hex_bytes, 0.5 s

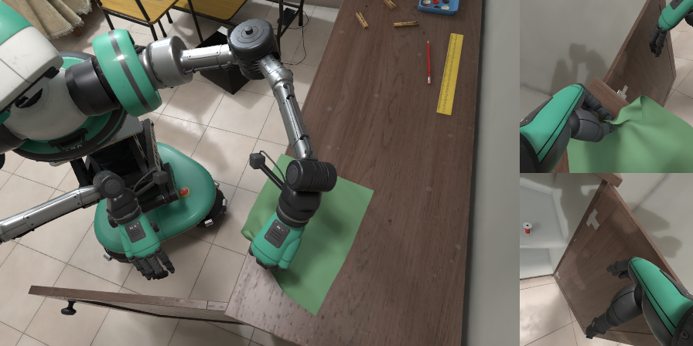R -309 753 205, 0 100 0, 42 0 -91, 96, tips 15 -12 123, 21 106 124, 4 106 125, -13 107 122, -28 104 102. L -32 636 159, 1 100 -1, 64 0 77, 0, tips 15 -38 125, 16 -52 126, 6 -44 67, -10 -42 59, -22 -41 54. Camera 1454, -7 88 48, 100 8 0

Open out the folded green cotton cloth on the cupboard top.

8008008008008008000008008008008008008008008008008008008008008008007FC7FE804800800800F317FC8B68157E472381980080285D80281F8307FB806839
